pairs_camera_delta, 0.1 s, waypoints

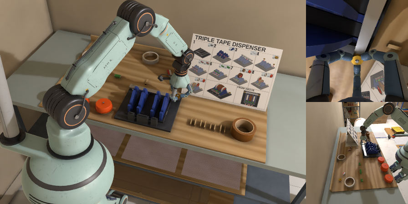R 121 -23 1470, -3 73 69, 51 -58 64, 21, tips 0 -20 131, 17 9 132, -15 9 131. Base. Camera 1035, 3 -72 -69

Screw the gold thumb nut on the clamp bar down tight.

position x=+0 y=-1 z=+1 rotation rx=+1.8 ry=-33.8 rz=-32.0 grip=-15 thumb thumb_x=+0 thumb_y=+11 thumb_z=-7 index index_x=-17 index_y=-7 index_z=-12 middle middle_x=+13 middle_y=-8 middle_z=-10 | base forward=+0 left=+0 turn_left=+0.0
